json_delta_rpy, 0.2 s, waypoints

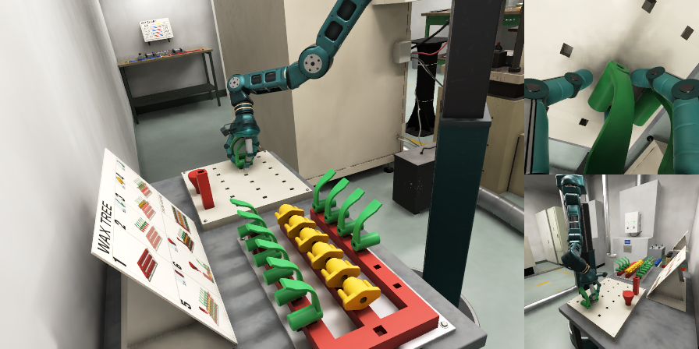R 512 118 901, 15 10 -98, 71 -71 4, 48, tips 0 -32 152, 28 16 153, -28 16 153. Base. Camera -58 1035 1369, 43 -78 -44, -90 -43 -13

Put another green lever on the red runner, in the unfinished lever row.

{"arm": {"position": {"x": 0.0, "y": -0.3, "z": 0.7}, "rotation": {"roll": 0.1, "pitch": -0.3, "yaw": 0.0}, "grip": 0.24, "thumb": {"thumb_x": 0.0, "thumb_y": 8.2, "thumb_z": 1.3}, "index": {"index_x": -5.0, "index_y": -3.0, "index_z": 1.0}, "middle": {"middle_x": 5.0, "middle_y": -3.0, "middle_z": 1.0}}, "base": {"forward": -0.2, "left": 0.0, "turn_left": 0.0}}
